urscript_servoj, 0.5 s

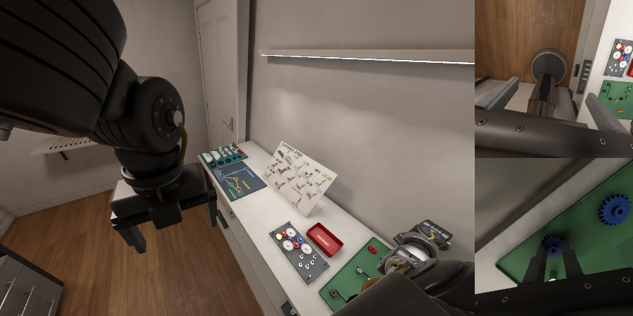R joints 9 40 78 43 9 -83 16, 153 -827 29, 0 0 -100, -96 27 0, 26. L joints 141 4 -93 119 -60 43 -144, 316 -1 537, 0 0 -100, 0 -100 0, 110. Torso joints 935. Base. Head -23 34. Camera 132 -35 799, 76 -32 -57, -39 -92 0
servoj([0.1486, 0.6931, 1.3685, 0.7535, 0.1578, -1.4567, 0.2762]) # right
rq_move(195) # right
servoj([2.4654, 0.0629, -1.6275, 2.0789, -1.0406, 0.7572, -2.5060]) # left
rq_move(0) # left
set_torso([0.935])
set_base([0.000, 0.000, 0.0000])
set_head([-0.3985, 0.6005])

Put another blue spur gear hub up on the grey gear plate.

servoj([0.1503, 0.6930, 1.3671, 0.7497, 0.1580, -1.4523, 0.2774]) # right
rq_move(255) # right
set_base([0.000, 0.000, 0.0002])
